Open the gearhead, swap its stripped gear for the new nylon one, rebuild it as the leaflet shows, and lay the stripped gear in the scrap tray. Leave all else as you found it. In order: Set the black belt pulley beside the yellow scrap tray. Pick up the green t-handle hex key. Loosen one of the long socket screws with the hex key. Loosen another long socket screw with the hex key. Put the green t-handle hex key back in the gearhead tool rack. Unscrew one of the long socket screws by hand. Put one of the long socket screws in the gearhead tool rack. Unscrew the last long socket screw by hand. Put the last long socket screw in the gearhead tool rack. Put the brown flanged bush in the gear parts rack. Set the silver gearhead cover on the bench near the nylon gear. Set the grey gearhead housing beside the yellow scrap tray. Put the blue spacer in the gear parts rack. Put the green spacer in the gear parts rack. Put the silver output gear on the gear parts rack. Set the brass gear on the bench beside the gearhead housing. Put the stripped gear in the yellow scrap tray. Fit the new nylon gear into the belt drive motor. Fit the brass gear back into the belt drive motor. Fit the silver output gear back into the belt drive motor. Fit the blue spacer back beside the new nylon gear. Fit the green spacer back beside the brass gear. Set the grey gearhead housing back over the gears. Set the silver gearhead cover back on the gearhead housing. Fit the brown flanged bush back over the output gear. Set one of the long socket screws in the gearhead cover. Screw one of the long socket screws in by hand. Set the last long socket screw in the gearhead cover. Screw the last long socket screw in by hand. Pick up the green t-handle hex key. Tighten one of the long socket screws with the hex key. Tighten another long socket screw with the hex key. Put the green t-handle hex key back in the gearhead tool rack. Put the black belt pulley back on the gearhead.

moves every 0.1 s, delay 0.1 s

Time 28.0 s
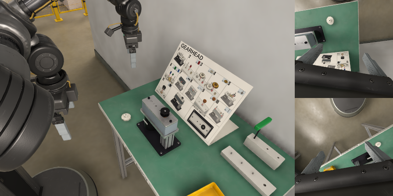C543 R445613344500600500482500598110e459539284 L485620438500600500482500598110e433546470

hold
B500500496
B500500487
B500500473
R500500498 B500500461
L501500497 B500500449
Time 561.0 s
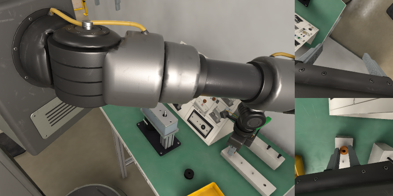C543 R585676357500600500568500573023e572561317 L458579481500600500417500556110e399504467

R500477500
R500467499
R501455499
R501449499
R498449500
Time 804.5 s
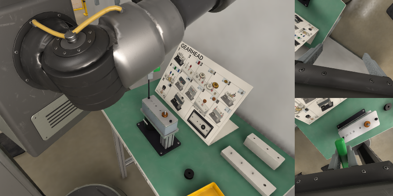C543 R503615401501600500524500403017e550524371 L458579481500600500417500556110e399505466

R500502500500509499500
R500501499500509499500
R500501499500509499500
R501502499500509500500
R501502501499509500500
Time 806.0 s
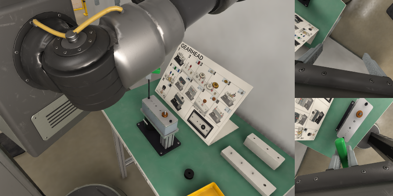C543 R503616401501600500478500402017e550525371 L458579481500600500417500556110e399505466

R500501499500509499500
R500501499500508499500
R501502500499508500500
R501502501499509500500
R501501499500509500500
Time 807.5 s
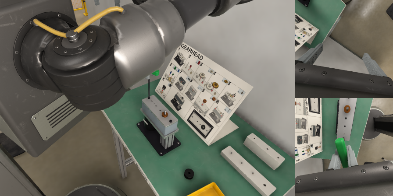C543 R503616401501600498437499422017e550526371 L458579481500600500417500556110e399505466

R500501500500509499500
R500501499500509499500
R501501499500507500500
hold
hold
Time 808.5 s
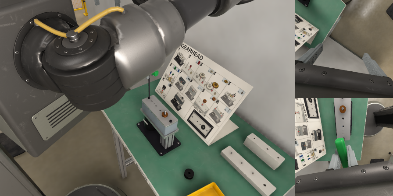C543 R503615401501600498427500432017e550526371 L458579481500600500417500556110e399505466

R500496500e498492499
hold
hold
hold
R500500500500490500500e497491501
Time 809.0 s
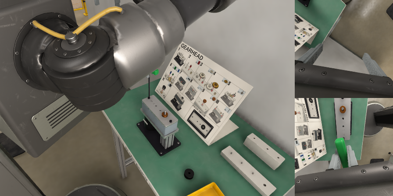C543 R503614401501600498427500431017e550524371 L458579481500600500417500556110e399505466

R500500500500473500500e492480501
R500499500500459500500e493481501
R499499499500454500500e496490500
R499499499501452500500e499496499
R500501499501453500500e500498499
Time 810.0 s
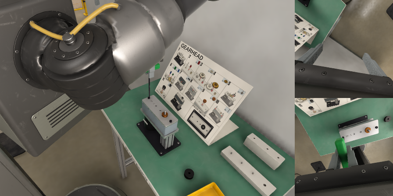C543 R503614401502600501553500415017e548516371 L458579481500600500417500556110e399505466

R500499500500453500500e501499498
R500499500500453500500e501499498
R500500500500453500500e503504498
R499500500500453500500
R499500500500453500500
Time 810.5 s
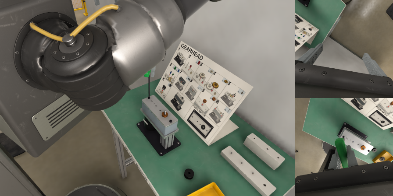C543 R503614401500600502598500481017e548517370 L458579481500600500417500556110e399505466

R499500500500463500500
R499500500500480500500
R500500500500494500500
hold
hold
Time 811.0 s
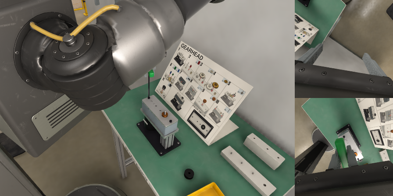C543 R503614401500600502597500523017e549517370 L458579481500600500417500556110e399505466

hold
hold
hold
R499499500
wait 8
R500501500
R500502500
R500503500
hold
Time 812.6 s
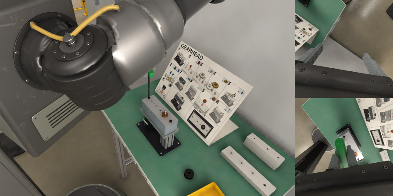C543 R503615401500600502597500523017e549518370 L458579481500600500417500556110e399505466

R500502500
R500502499
R500502499
R500502500
R500502500
hold
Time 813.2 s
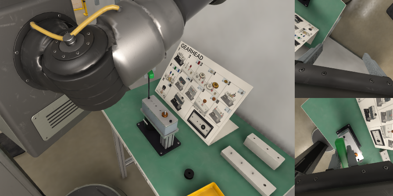C543 R503616401500600502597500523017e549519370 L458579481500600500417500556110e399505466

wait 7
R500499500
R500498500
R500496501
R500496500
R501496500500500501500
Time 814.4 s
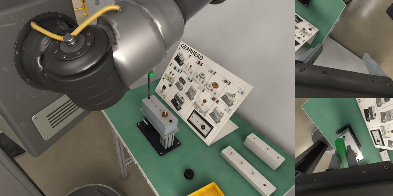C543 R503615401500600502597500523017e549518370 L458579481500600500417500556110e399505466

hold
hold
hold
hold
hold
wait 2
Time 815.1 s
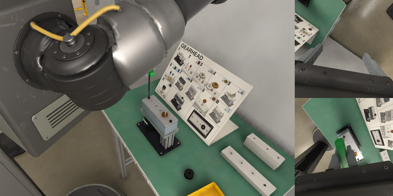C543 R503614401499600502597501523017e549518369 L458579481500600500417500556110e399505466

hold
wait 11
R499501500
hold
R500502500
R500502500
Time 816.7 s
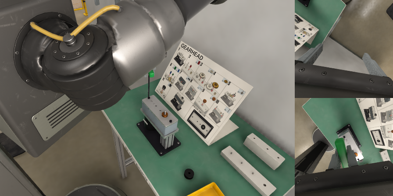C543 R503614401499600502597501523017e549518370 L458579481500600500417500556110e399505466

R500502499
R500502499
R500502499
R500502500
R500502500
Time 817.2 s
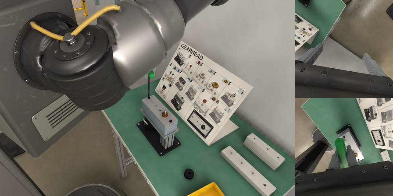C543 R503616401499600502597501523017e549519370 L458579481500600500417500556110e399505466

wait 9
R500499500
R500498500
R500496500
R500496500
R500496500
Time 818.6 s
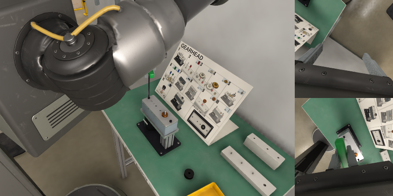C543 R503615401499600502597501523017e549519370 L458579481500600500417500556110e399505466

hold
hold
hold
R500500500500508500500
R500500500500522500500
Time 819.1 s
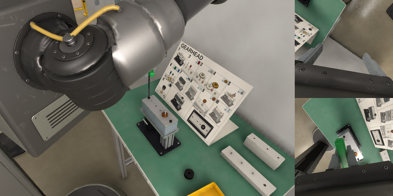C543 R503614401499600502597501523017e549518369 L458579481500600500417500556110e399505466

R500500500500533500500
R500500500500537500500
R499500500500530499500
hold
R500500500500504500500
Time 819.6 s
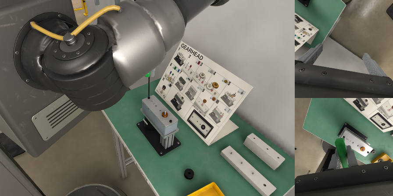C543 R503614401500600502597501475017e549519370 L458579481500600500417500556110e399505466

hold
hold
R500499499
hold
hold
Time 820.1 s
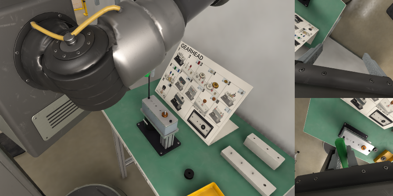C543 R503614401500600502596501471017e549519370 L458579481500600500417500556110e399505466

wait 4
R499500500
hold
hold
hold
R500500499
hold
hold
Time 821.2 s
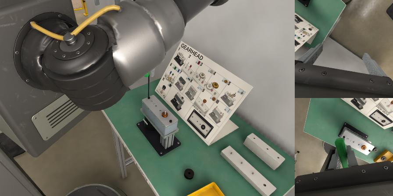C543 R503614401500600502596501471017e549519370 L458579481500600500417500556110e399505466

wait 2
R500500500
R500501500
R500502500
R500503500
hold
R500502500
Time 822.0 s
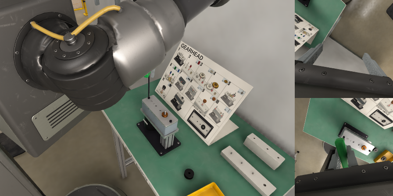C543 R503615401500600502596501471017e549520370 L458579481500600500417500556110e399505466

R500502500
R500502500
R500502500
hold
hold
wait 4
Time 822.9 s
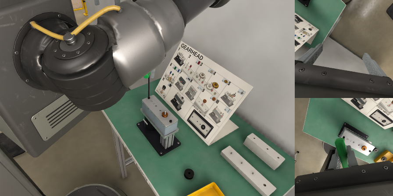C543 R503616401500600502596500471017e549520370 L458579481500600500417500556110e399505466

hold
hold
hold
R500501500
hold
R500500500
hold
hold
R499499500
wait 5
R500501500
hold
R500502500
R500502500
R500502500500503500500
R500502500500506500500
R500502500500509500500
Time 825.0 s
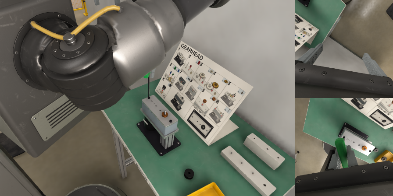C543 R503616401500600502595500470017e549520370 L458579481500600500417500556110e399505466

R500502500500510500500
R500502500500510500500
R500502500500510500500
R500502500500510500500
R500502500500511500500
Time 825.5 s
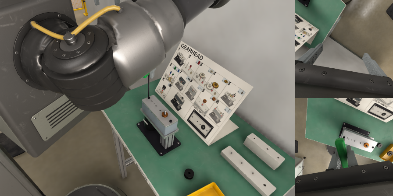C543 R503616401500600502589500455017e549521371 L458579481500600500417500556110e399505466

R500502500500511500500
R500502499500510500500
R500502499500510500500
R500502499500510500500
R500502499500508500500
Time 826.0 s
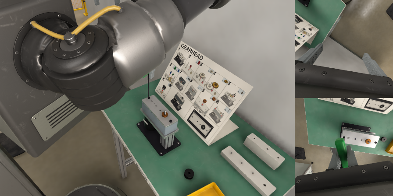C543 R503616401501600502580501440017e549521371 L458579481500600500417500556110e399505466

R500501499
hold
hold
R501500499
hold
hold
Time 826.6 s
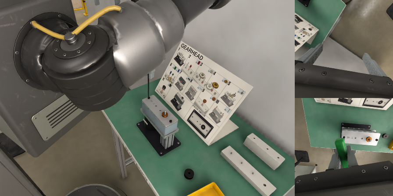C543 R503616401501600502576501435017e549521371 L458579481500600500417500556110e399505466

R501499499
hold
R501500500
hold
R500500500
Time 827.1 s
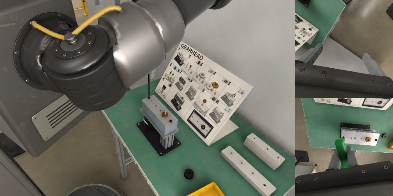C543 R503616401501600502576501435017e550521370 L458579481500600500417500556110e399505466

R500500500
R500501500
R500502500
hold
R500502500500498500500
R500502500500495500500
R500502500500492500500
R499502500500490500500
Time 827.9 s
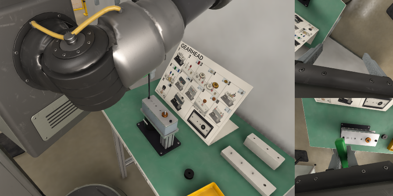C543 R503616401501600502578500437017e549521371 L458579481500600500417500556110e399505466

R499502500500489500500
R499502500500490500500
R500502500500490501500
R500502500500490501500
R500502500500489501500
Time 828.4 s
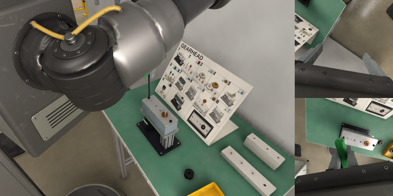C543 R503616401501600502587500451017e549521371 L458579481500600500417500556110e399505466

R499502500500489500500
R499502500500490500500
R501502500500490501500
R500502500500492501500
R500501500
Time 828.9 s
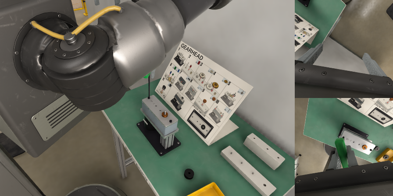C543 R503616401501600502594500467017e550522370 L458579481500600500417500556110e399505466

hold
R500500499
hold
hold
hold
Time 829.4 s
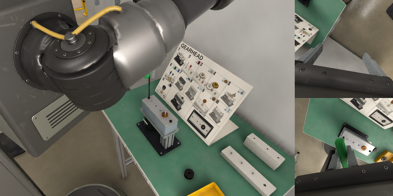C543 R503616401500600503596501471017e550522370 L458579481500600500417500556110e399505466

hold
R499500500
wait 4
R500501500
hold
R500502499
R500502500499502500500
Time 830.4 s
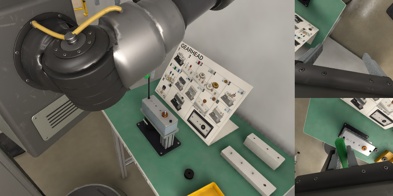C543 R503616401500600503596501471017e550522370 L458579481500600500417500556110e399505466

R501502500499505500500
R501502500499508500500
R501502499500510500500
R501502499500511500500
R501502499500511500500
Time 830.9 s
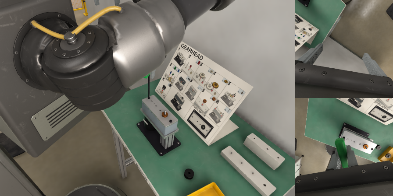C543 R503616401500600503592501460017e550522370 L458579481500600500417500556110e399505466

R500502500499510499500
R500502500499510499500
R500502500499510499500
R501502499500510500500
R500502499500510500500
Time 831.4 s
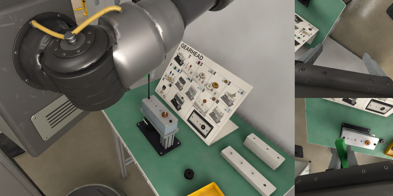C543 R503616402501600502583500445017e550523371 L458579481500600500417500556110e399505466

R500502499500510500500
R501500500500496500500
R501499500
hold
hold
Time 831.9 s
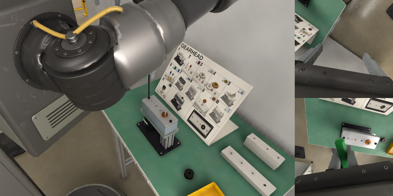C543 R503616401500600502582501443017e551523370 L458579481500600500417500556110e399505466

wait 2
R500500500
hold
R500501500
R501501500500502500500
R501502500500504500500
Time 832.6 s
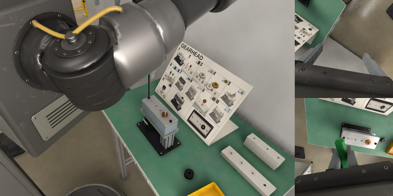C543 R503616401500600503582501443017e550523370 L458579481500600500417500556110e399505466

R501501500500506500500
R500500500500506499500
R500500500500506499500
R500500500500506499500
R500500500500506499500
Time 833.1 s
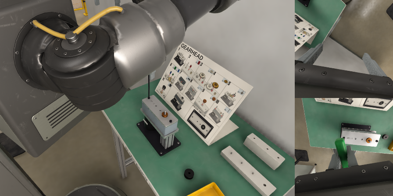C543 R503616402500600502576501435017e550524370 L458579481500600500417500556110e399505466

R501500500500506500500
R501500500500506500500
R501501499500507500500
R500501499500507499500
R500501499500506499500
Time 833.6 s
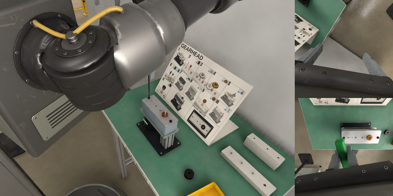C543 R503616401500600502569501427017e550524370 L458579481500600500417500556110e399505466

R500500500500497500500
hold
hold
hold
hold
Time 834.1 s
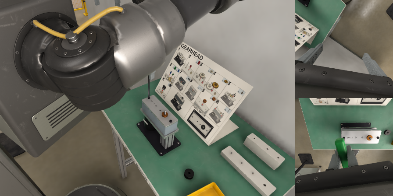C543 R503616401500600502570501428017e550524370 L458579481500600500417500556110e399505466

hold
R500501500
R500502500
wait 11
R500503500
hold
R500504500500505500500
R500504500500512500500
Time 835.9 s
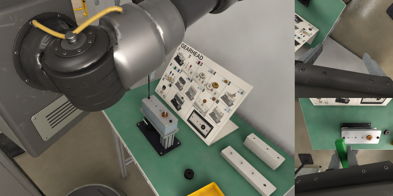C543 R503616401501600502570501428017e550524371 L458579481500600500417500556110e399505466

R501503500500517501500
R501503500500520501500
R500504501499521500500
R500504500499520500500
R500504499500520500500
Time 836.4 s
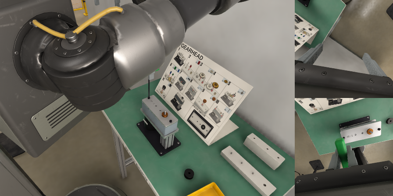C543 R503616402501600502547501412017e550525371 L458579481500600500417500556110e399505466

R500503499500521500500
R500503499500521500500
R500503500499520500500
R500504499500520500500
R500504499500520500500
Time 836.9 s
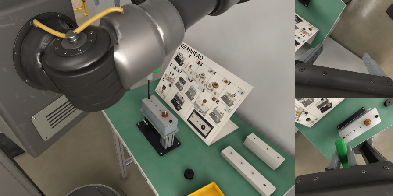C543 R503616402501600501515501401017e550526371 L458579481500600500417500556110e399505466

R500503499500521500500
R501503500499521501500
R501504500499520501500
R500504500499520500500
R500503498500520500500
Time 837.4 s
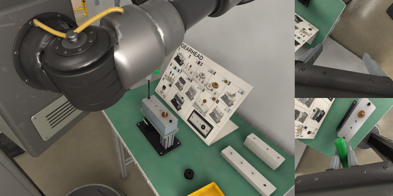C543 R503616402501600501480501402017e551527371 L458579481500600500417500556110e399505466

R500503498500521500500
R500504499499521500500
R500504499499520500500
R501504499499520501500
R501503499499520501500
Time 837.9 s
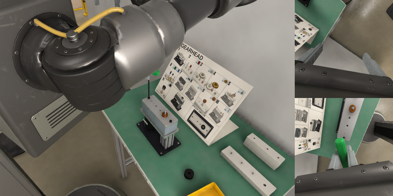C543 R503617401501600500448501415017e550528372 L458579481500600500417500556110e399505466

R500504499499521500500
R500504499499521500500
R500503499499520500500
R500503499499520500500
R500504499499521500500
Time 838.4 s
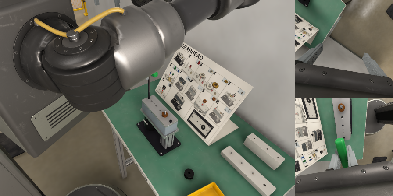C543 R503617401501600500422501438017e551529371 L458579481500600500417500556110e399505466

R501504499499521501500
R501501500499515501500
R500498500499506500500
R500498500499499500500
R500498500499496500500
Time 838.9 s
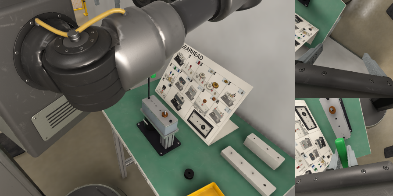C543 R503616402500600499408500461017e551530371 L458579481500600500417500556110e399505466

R500499499500496500500
R500498499
R500497499
R500496500
R500497500
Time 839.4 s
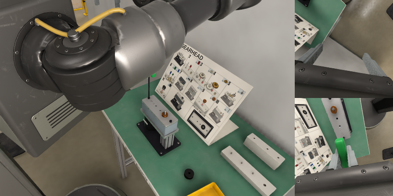C543 R503616402500600499410500457017e551529371 L458579481500600500417500556110e399505466

hold
hold
hold
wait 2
Re499496500
hold
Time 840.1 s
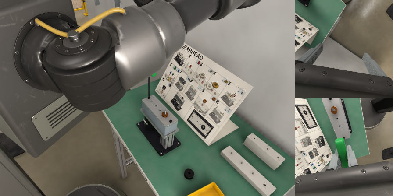C543 R503615402500600499410500457017e551528371 L458579481500600500417500556110e399505466

R500500500500490500500e495485501
R500500499500473500500e492477501
R500499500500460500500e493480501
R499499500500455500500e496490500
R500499500500454500500e498496500
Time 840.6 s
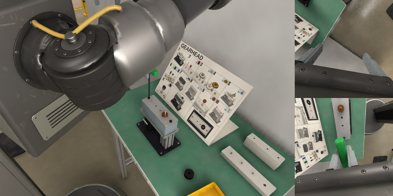C543 R503615401501600499427500431017e549521371 L458579481500600500417500556110e399505466

R501500500500454500500e499497500
R501500500500453500500e500497500
R500500499501454500500e500498500
R500500499501454500500e500498499
R499500500500454500500e499498499
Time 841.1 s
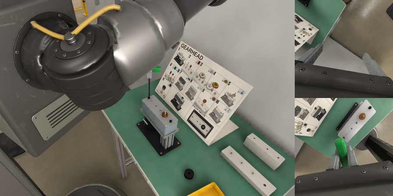C543 R503615402501600500499500400017e548520371 L458579481500600500417500556110e399505466

R500500500500453500500e499498499
R500499500500454500500e499497499
R500499500500454500500e500497499
R500500500500454500500e500498500
R499500500500454500500e500498499
